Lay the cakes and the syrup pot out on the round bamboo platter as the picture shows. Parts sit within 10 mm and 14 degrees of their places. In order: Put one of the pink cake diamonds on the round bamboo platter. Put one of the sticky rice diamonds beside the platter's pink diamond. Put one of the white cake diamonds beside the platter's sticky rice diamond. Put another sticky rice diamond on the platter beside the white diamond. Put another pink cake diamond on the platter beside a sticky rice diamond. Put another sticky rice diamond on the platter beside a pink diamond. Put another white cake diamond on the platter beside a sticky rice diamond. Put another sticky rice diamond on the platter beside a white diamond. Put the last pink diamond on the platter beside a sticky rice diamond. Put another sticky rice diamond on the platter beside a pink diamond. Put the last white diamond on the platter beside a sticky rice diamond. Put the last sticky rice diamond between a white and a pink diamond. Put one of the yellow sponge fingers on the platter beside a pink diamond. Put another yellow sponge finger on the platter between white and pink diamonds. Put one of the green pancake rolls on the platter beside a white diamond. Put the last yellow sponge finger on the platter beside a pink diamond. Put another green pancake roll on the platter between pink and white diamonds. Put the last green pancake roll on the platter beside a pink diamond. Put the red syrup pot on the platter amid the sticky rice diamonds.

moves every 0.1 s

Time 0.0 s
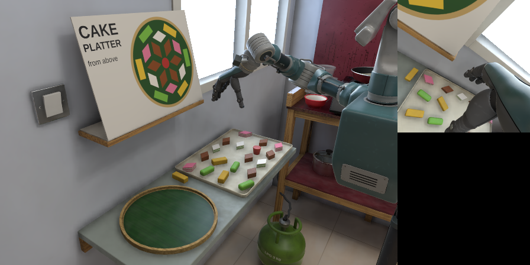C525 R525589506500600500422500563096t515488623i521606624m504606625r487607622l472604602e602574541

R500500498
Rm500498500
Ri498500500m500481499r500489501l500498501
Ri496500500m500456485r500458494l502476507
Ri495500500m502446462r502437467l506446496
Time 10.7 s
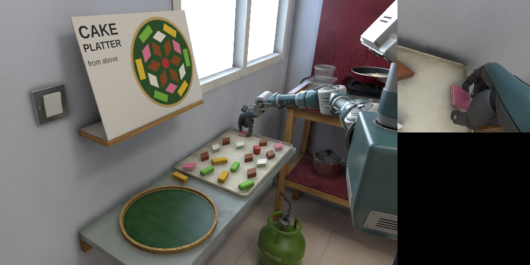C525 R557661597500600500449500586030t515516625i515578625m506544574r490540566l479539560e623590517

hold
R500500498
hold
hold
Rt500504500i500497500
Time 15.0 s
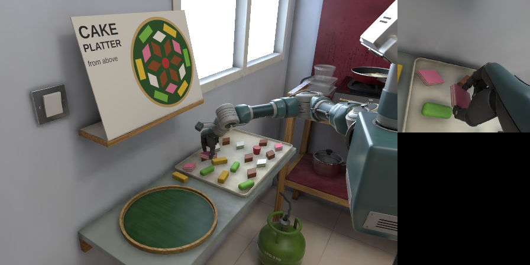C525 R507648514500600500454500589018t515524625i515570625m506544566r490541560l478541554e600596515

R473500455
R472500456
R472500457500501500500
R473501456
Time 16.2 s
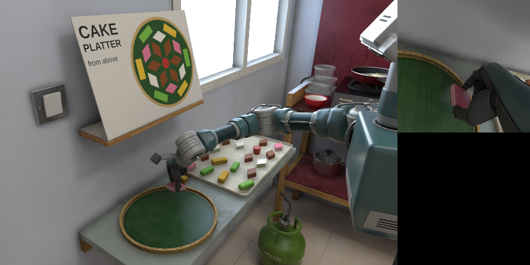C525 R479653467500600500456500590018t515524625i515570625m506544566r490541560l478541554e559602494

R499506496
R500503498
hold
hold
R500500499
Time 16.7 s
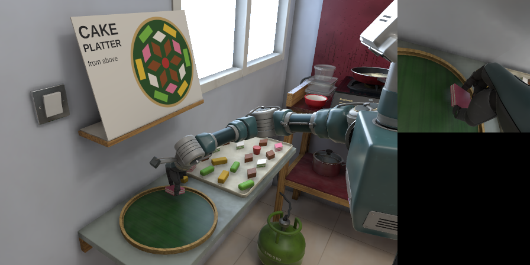C525 R479655466500600500456500590018t515524625i515570625m506544566r490541560l478541554e558603493

R499501499
R498503499
R498505499
R498507499
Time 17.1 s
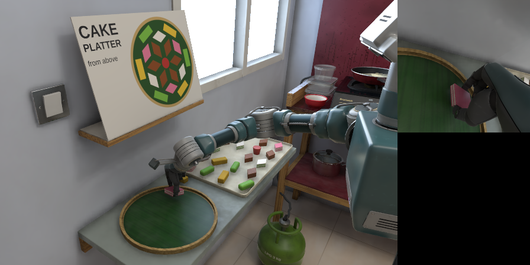C525 R478656466500600500456500590018t515524625i515570625m506544566r490541560l478541554e558604492

R499509499500500501500
R500509499
R501507499
R501504499
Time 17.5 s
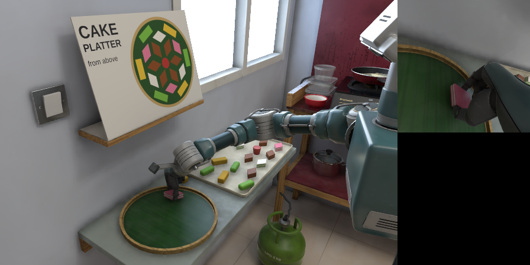C525 R478660466500600500456500590018t515524625i515570625m506544566r490541560l478541554e558605492

R501503499
hold
hold
hold
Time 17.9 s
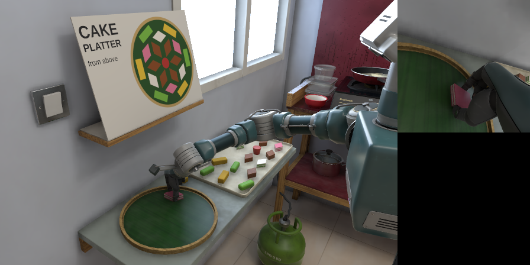C525 R478661466500600500456500590018t515524625i515570625m506544566r490541560l478541554e558606492

Rt500503499i500497499
Rt500499500i500499500
Ri500501500
Rt500499500i500502500
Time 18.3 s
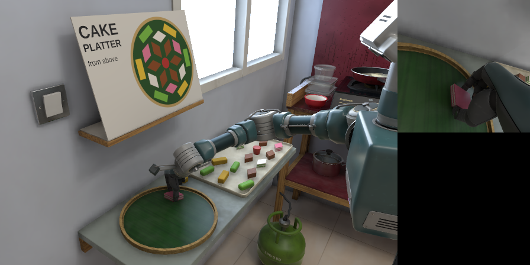C525 R478661466499600500456500590020t515523625i515572625m506544566r490541560l478541554e558606492

Rt500498500i500503500
Rt500497500i500503500
Rt500496500m500500502r500500501l500500501
Rm500500505r500499503l500499503
Rm500500506r500498503l501498503
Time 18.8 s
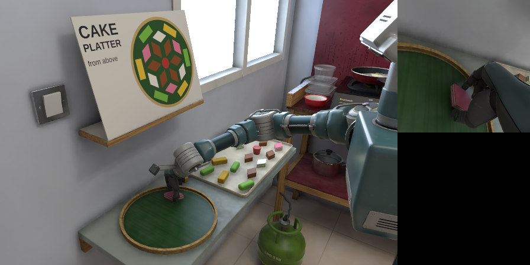C525 R478661466499600500456500590025t515519625i515574625m506544569r490541561l478540555e558606492

Rm500500505r500499503l501499503
Rm500500502r500500502
Rm500500502r500500502l500500502
Rr500500502
hold
Rr500501501
R501498499
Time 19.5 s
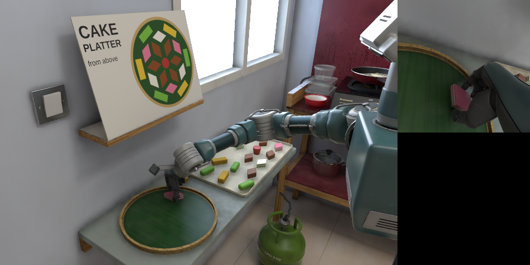C525 R478661466499600500456500590026t515518625i515575625m506543574r490540566l479539559e558606492

R502495499
R501490500
R500485500
R502482501
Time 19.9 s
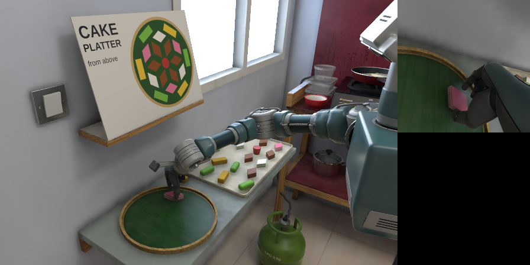C525 R478658467499600500456500590026t515518625i515575625m506543574r490540566l479539559e558604492

R507482503
R513485507
R518489512
R524491516
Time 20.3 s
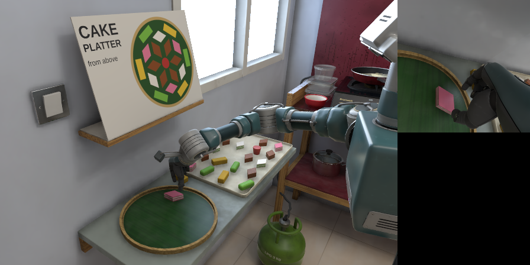C525 R483651470499600500456500590026t515518625i515575625m506543574r490540566l479539559e562601497

R532493521500499499500
R537496525500498499500
R540498529500498500500
R540498530500498500500
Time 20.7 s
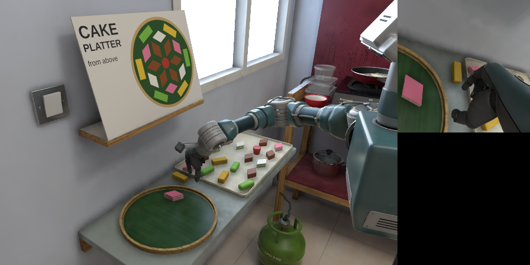C525 R497649482499600500454500589026t515518625i515575625m506543574r490540566l479539559e578598508

R540497530500497500500
R540498529500497500500
R541500529500497499500
R542500529500497499500
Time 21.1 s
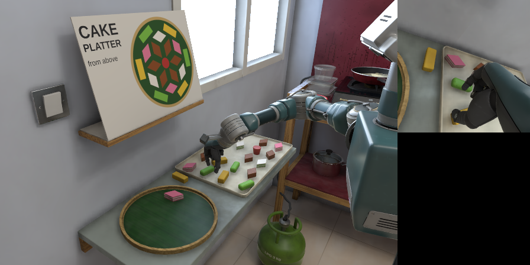C525 R512649494499600500451500587026t515518625i515575625m506543574r490540566l479539559e600594516

R541499528500497500500
R540498528500497500500
R540498528500497500500
R540498528500497500500
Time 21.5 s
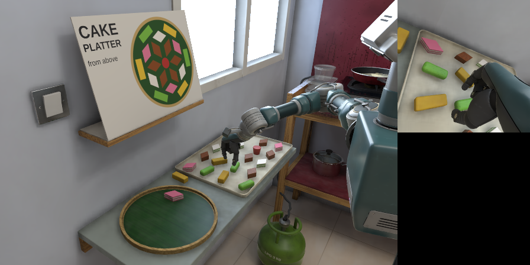C525 R532649508500600500447500585026t515518625i515575625m506543574r490540566l479539559e623587517

R540498527500497500500
R540498528500497499500
R540498529500497500500
R540499529500498500500
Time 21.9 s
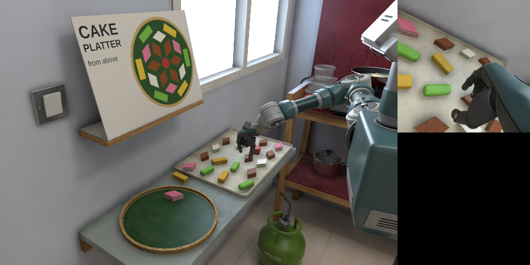C525 R549648521500600500443500582026t515518625i515575625m506543574r490540566l479539559e643578513

R541500529500498500500e538483481
R541501527500498500500
R539499526
R536499523501499500500
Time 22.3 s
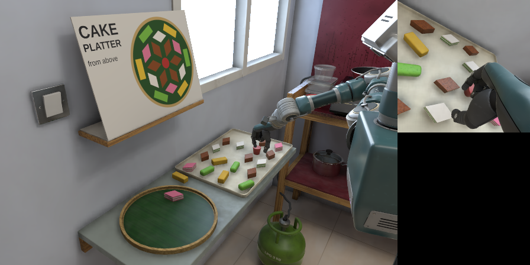C525 R566648534500600500440500580026t515518625i515575625m506543574r490540566l479539559e658570505

R530501521500499500500
R524503517500499500500
R519505514
R513506509
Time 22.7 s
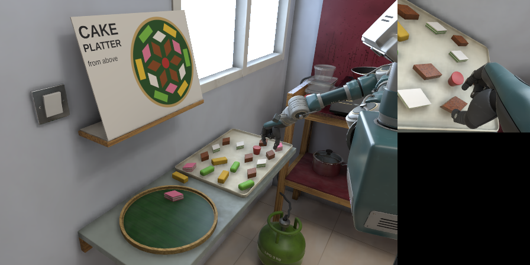C525 R576649542500600500439500580026t515518625i515575625m506543574r490540566l479539559e664566500

R506506504
R502504501
R500502499
hold
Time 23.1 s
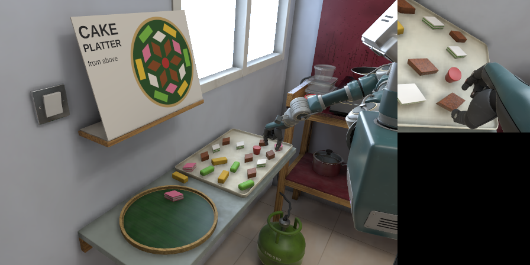C525 R578651544500600500440500580026t515518625i515575625m506543574r490540566l479539559e664566500

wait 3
R500500499
hold
hold
R499500499
hold
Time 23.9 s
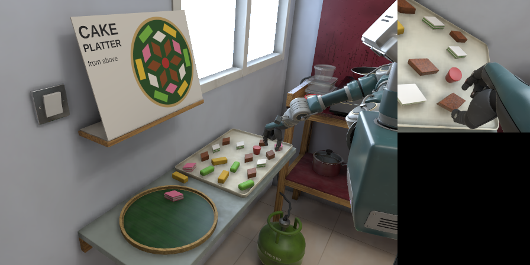C525 R578652544500600500440500580026t515518625i515575625m506543574r490540566l479539559e664566500

hold
R500501499t500498500i500503500
R500502499t500497500
R500506499i500503500
R500509499500499500500
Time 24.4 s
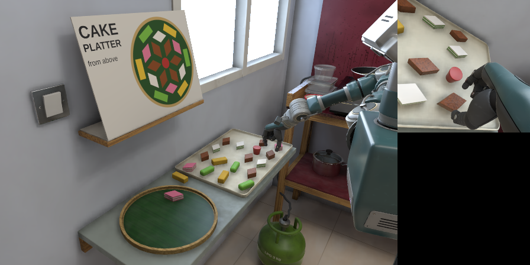C525 R578653544500600500440500580029t515516625i515577625m506544574r490540566l479539559e663566501

R500512499
R500514499
R500513499
R500510500e497507503
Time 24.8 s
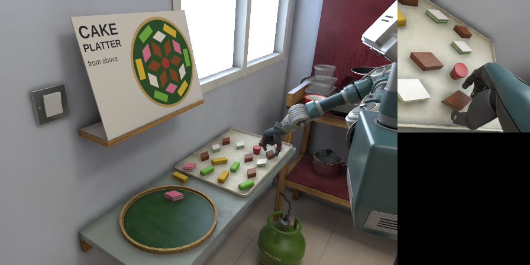C525 R578658544500600500439500579030t514516625i515578625m506544574r490540566l479539559e661568502

R500507500
R500505499
R500502499
hold
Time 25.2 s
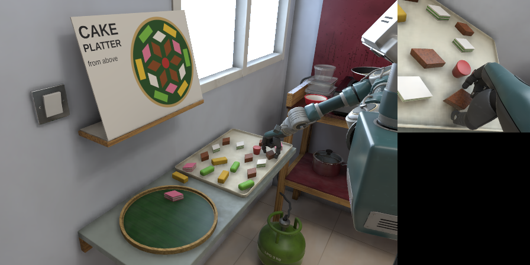C525 R578661544500600500439500579030t514516625i515578625m506544574r490540566l479539559e661569503

hold
Rt500504500i500497500
Rt500506500i500495500
Ri500495500
Rt500505500i500495500
